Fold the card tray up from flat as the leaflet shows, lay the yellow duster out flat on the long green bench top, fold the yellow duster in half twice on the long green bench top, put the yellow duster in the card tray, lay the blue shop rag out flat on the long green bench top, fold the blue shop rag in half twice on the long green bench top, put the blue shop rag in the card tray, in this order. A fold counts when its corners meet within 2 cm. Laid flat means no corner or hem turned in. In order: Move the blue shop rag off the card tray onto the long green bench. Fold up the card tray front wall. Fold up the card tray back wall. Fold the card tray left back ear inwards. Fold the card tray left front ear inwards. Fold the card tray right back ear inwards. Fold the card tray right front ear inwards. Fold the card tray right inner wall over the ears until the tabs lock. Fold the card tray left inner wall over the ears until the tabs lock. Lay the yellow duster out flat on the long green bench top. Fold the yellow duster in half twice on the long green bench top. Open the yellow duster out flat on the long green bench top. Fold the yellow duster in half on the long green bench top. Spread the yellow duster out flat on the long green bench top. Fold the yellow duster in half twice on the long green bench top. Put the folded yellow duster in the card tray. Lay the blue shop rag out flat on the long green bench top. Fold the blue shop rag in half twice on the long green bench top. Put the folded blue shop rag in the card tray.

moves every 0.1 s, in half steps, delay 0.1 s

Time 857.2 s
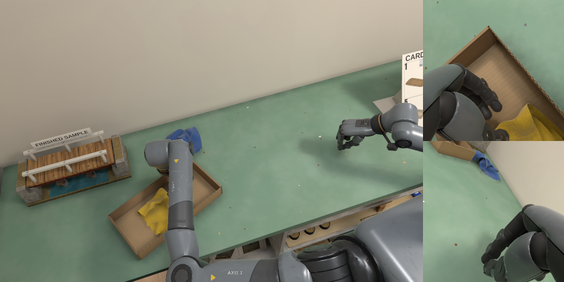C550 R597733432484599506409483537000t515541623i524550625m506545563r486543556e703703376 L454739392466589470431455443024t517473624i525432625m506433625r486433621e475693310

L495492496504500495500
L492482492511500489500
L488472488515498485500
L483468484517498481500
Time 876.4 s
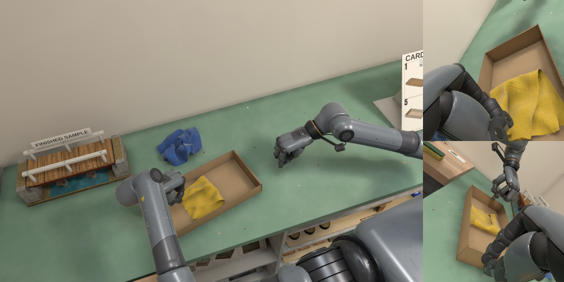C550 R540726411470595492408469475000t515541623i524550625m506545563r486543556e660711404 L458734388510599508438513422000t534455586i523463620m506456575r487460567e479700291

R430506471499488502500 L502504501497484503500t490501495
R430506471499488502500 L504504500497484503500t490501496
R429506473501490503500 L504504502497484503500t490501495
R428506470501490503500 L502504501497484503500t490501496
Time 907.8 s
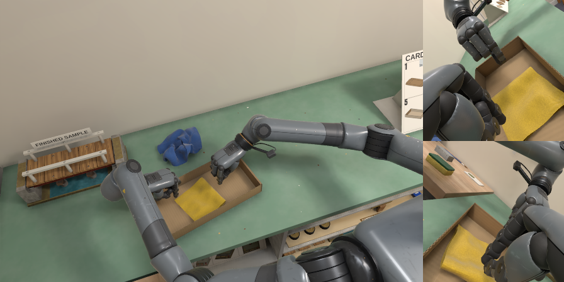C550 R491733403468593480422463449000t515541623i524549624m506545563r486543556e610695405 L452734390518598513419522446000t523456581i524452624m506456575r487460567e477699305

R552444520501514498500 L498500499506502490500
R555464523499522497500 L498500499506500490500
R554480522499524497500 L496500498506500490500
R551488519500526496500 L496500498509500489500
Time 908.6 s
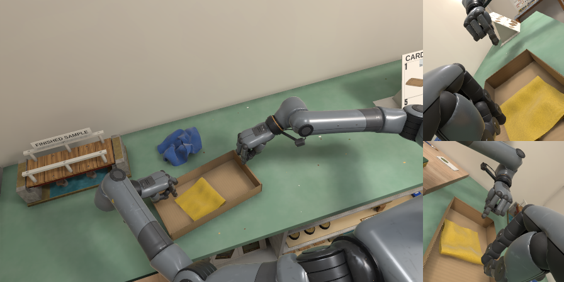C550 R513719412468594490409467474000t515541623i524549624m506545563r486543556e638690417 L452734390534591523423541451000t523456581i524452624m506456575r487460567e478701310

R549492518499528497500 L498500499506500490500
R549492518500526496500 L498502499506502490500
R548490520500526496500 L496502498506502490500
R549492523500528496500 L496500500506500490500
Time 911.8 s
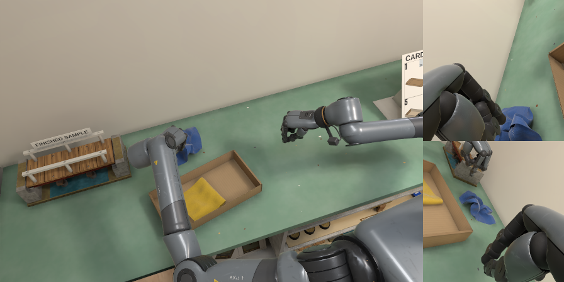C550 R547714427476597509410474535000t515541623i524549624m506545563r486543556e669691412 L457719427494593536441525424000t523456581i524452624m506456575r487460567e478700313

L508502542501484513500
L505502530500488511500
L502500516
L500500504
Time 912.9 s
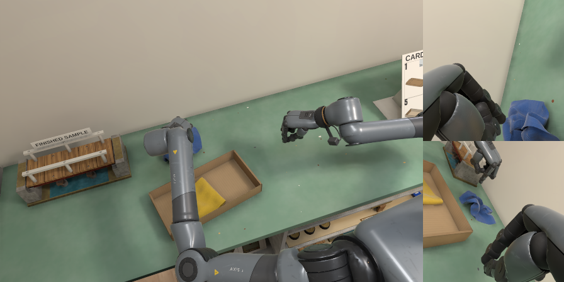C550 R547714427476597509410474535000t515541623i524549624m506545563r486543556e669691412 L458719435482592534447520418000t523456584i524449625m506456575r487460567e479699318

Lt494550535i504453499
Lt496549515i504465495
hold
Lt499514497
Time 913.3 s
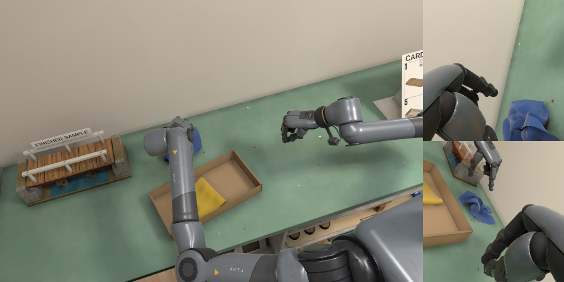C550 R547714427476597509410474535000t515541623i524549624m506545563r486543556e669691412 L458719435482592534447520418060t517505624i528400626m506456575r487460567e479699318

hold
hold
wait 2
L503502514499498502500t500497501i500502501
L505506530500494506500t500492502i499508501
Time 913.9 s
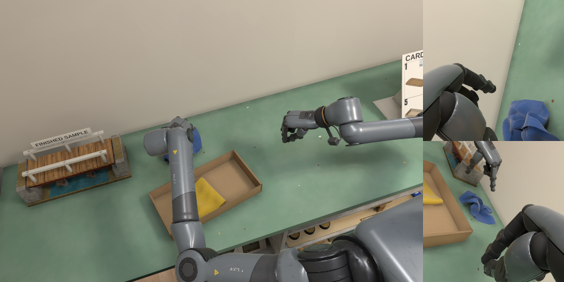C550 R547714427476597509410474535000t515541623i524549624m506545563r486543556e669691412 L458719435481592534447520418071t517513622i529397624m506456575r487460567e479699318

L509510547499490508500t500488502i499511501
L509514556498488510500t500488501i499511500
L510514560499486513500t500488500i499509499
L510516560499486513500t500490500i499509500
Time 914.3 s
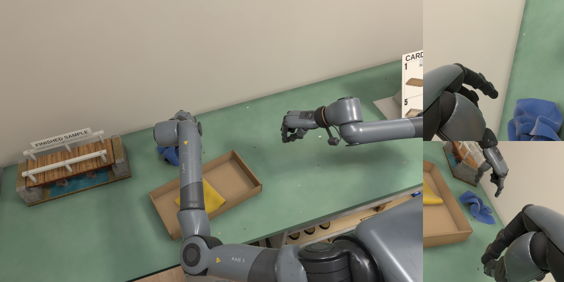C550 R547714427476597509410474535000t515541623i524549624m506545563r486543556e669691412 L460722445473591531452515414051t517501624i528409625m506456575r487460567e481699326

L510518560499488513500t500488500i499511500
L510520558499488513500t500487500i499512500
L510528554500490511500t500489500i499511500
L508538549500492506500t500491500i500505500
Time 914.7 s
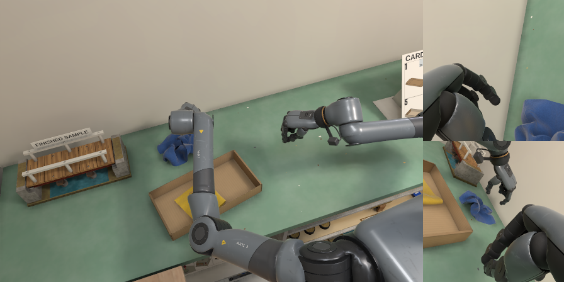C550 R547714427476597509410474535000t515541623i524549624m506545563r486543556e669691412 L461726458463589527459510409031t517486624i526423625m506456575r487460567e486699338

L505542539t500503500i500502500m500501499
L503542529501498503500t500497499i499508498m500501498r500500499
L501534518t500499500i500502500m500500499r500499500
L502524512i500503500r500499500
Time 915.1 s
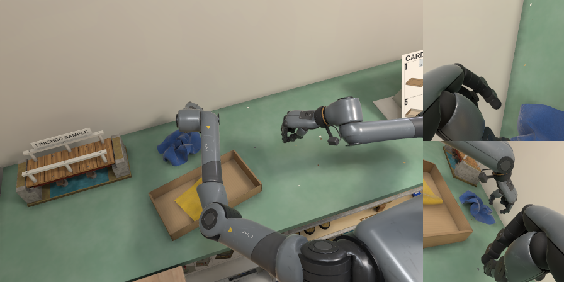C550 R547714427476597509410474535000t515541623i524549624m506545563r486543556e669691412 L462734466460588525461509408023t517483623i526430624m506456574r487460566e492699346

L501512507t500492499i499506499m500500498r500500498
Lt500498500i500498500m500500501r500501500
hold
hold
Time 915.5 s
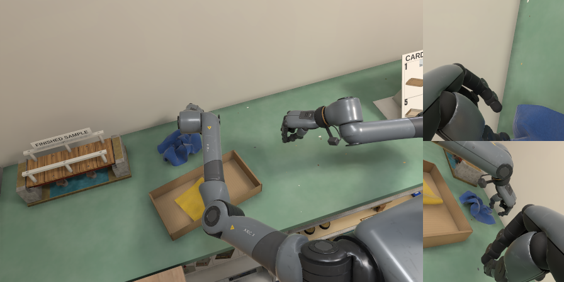C550 R547714427476597509410474535000t515541623i524549624m506545563r486543556e669691412 L462737467460588526461509408017t517477623i525432624m506456574r487460566e494699348

hold
Lt500501500
hold
L502498501
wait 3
L500502500501496498500
L500504500499490497500
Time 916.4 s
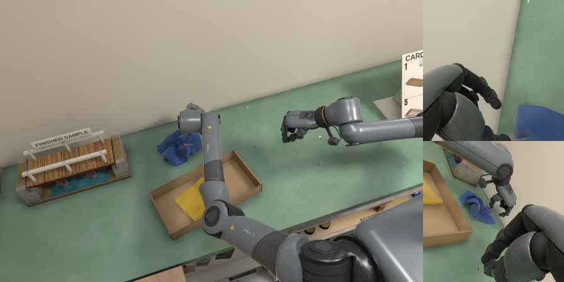C550 R547714427476597509410474535000t515541623i524549624m506545563r486543556e669691412 L463736467460588526462509408021t517479624i526428625m506456575r487460566e494699348

L499508502500482496500
L498510504500478494500
L499512502499478493500
L499510502498478495500
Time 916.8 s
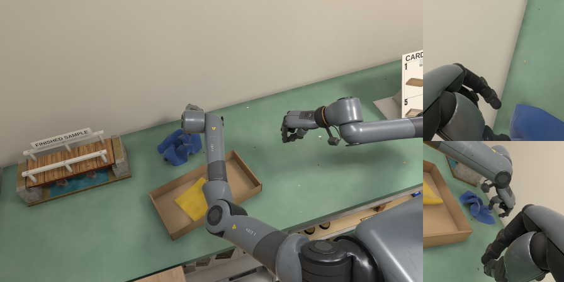C550 R547714427476597509410474535000t515541623i524549624m506545563r486543556e669691412 L462739467461590520475510404021t517479624i526428625m506456575r487460566e496701349

L499510502500476496500
L497512503500476496500
L498516504498480495500
L498520504500484496500
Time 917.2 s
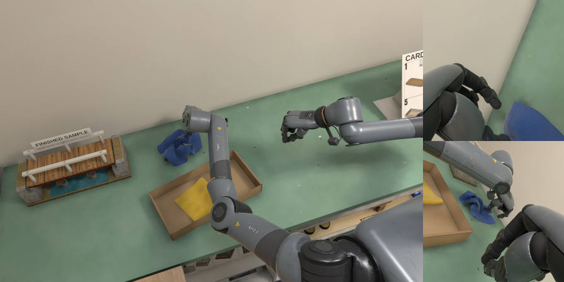C550 R547714427476597509410474535000t515541623i524549624m506545563r486543556e669691412 L462741468462592513492510401021t517479624i526428625m506456575r487460566e499702352

L500524504499488497500
L498524504
L498518504
L498514504
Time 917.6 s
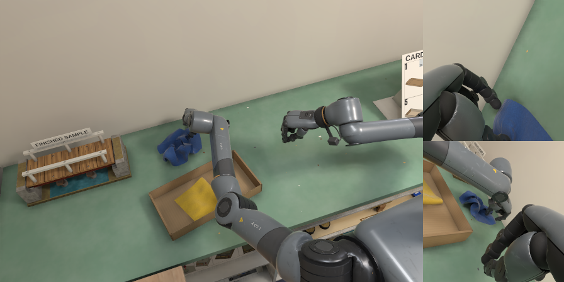C550 R547714427476597509410474535000t515541623i524549624m506545563r486543556e669691412 L462746469463592509499509400021t517479624i526428625m506456575r487460566e502702355

hold
L500502500
hold
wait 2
L500502500
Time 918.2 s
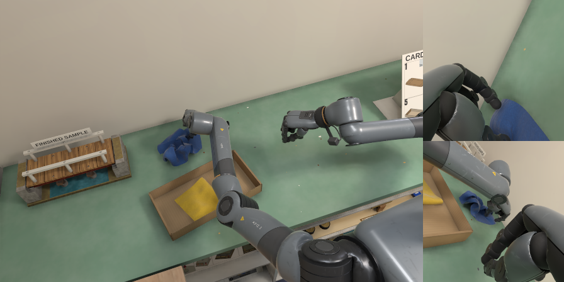C550 R547714427476597509410474535000t515541623i524549624m506545563r486543556e669691412 L462747469462592509499509400021t517479624i526428625m506456575r487460566e503701356

L500508500
L500512500
L500512500
L501510498
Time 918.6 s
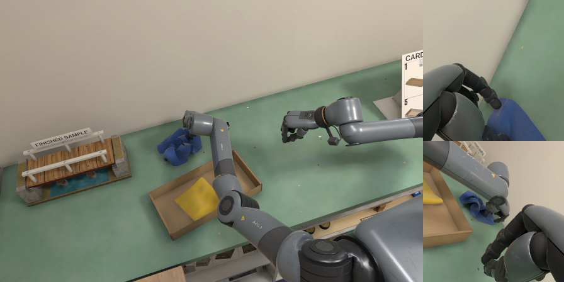C550 R547714427476597509410474535000t515541623i524549624m506545563r486543556e669691412 L462749469462592509499510400021t517480624i526428625m506456575r487460566e504702356

hold
R499500502
hold
L498508499t502501500
hold
Lt503501501
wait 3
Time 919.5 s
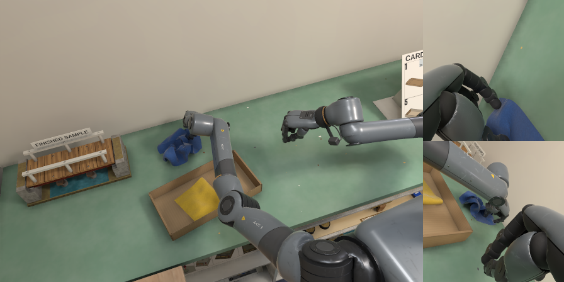C550 R547713427476597509410474535000t515541623i524549624m506545563r486543556e669691412 L462749469462592509499509400021t516479624i526428625m506456575r487460566e504702356

Lt503501500
hold
hold
Lt504501500
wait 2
L500508500498500499500
hold
L500508500498498499500t503501501
hold
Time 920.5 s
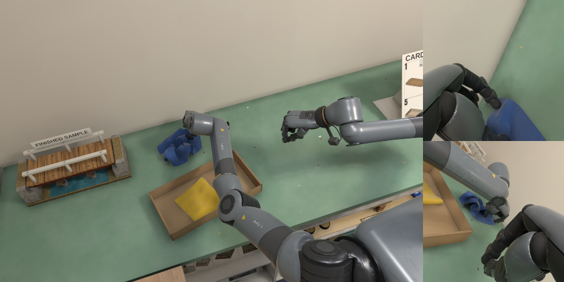C550 R547713427476597509410474535000t515541623i524549624m506545563r486543556e669691412 L462749469462592509498509400021t517479623i526428625m506456575r487460566e504701357

hold
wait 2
L500508500498500499500t503502500
L500508500496500498500
L500508500496500498500
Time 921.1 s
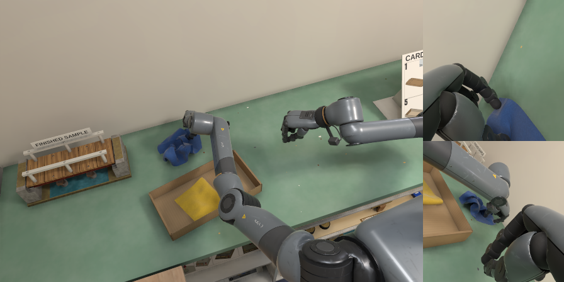C550 R547713427476597509410474535000t515541623i524549624m506545563r486543556e669691412 L462749469462592507499507400021t517479624i526428625m506456575r487460566e505700357

hold
hold
Lt501498500i500502500
Lt500496500i500505500
hold
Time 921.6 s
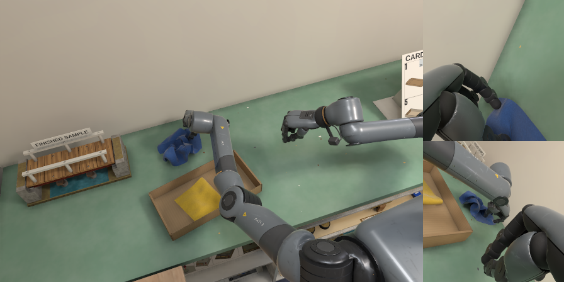C550 R547713427476597509410474535000t515541623i524549624m506545563r486543556e669691412 L462749469462592506499506400021t517480623i526428625m506456575r487460566e505700358

Lt500495500i500505500
Lt500496500i500505500
L499508497t500496500i500505500
Lt500496500i500506500
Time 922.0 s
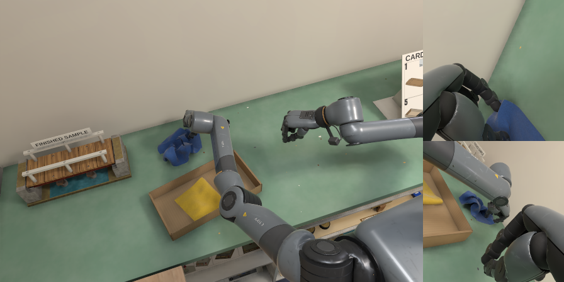C550 R547714427476597509410474535000t515541623i524549624m506545563r486543556e669691412 L462749469462592506499506400014t517475624i525432625m506456575r487460566e505700358

Lt500496500i500506500
Lt500496500i500506500
Lt500496500i500507499
L497510497t499496500i499507499
